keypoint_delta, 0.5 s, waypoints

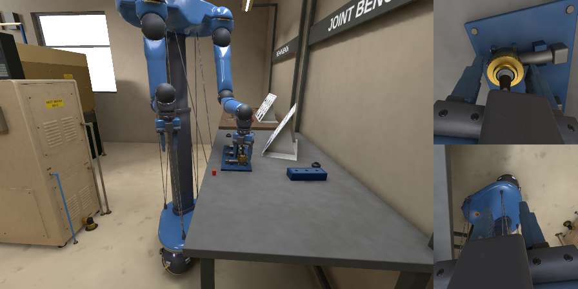R -198 276 794, 0 100 0, -94 0 -34, 38. L 129 372 931, 0 100 0, -89 0 46, 61. Base. Camera 424, 0 31 95, 100 0 0

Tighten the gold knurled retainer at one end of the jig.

R500500500 L499500501509500413494500584 B500500500
